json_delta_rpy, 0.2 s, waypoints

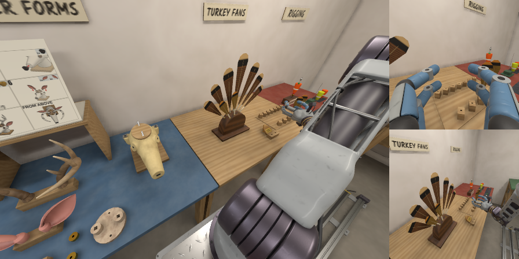R 571 -698 195, 85 -53 1, -53 -84 4, 54, tips 19 -35 146, 18 35 147, -18 35 146, -18 -34 147. Base. Camera 276 147 590, 65 -38 -65, -51 -86 0

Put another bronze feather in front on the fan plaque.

{"arm": {"position": {"x": -13.6, "y": -42.8, "z": -9.0}, "rotation": {"roll": 0.9, "pitch": -0.5, "yaw": -3.5}, "thumb": {"thumb_x": 0.0, "thumb_y": -0.2, "thumb_z": 0.0}, "index": {"index_x": 0.0, "index_y": -0.3, "index_z": 0.1}, "middle": {"middle_x": 0.0, "middle_y": -0.3, "middle_z": 0.1}, "ring": {"ring_x": 0.0, "ring_y": -0.3, "ring_z": 0.0}}, "base": {"forward": 0.0, "left": 0.1, "turn_left": 0.0}}
